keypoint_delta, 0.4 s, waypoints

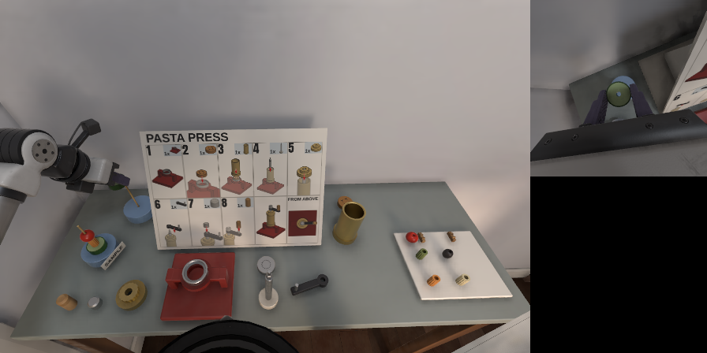R -361 458 419, 7 86 50, 99 0 -14, 40. Base. Camera 1434, 0 73 68, 100 0 0

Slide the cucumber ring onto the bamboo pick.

R499510517504500499495500500 B500500500
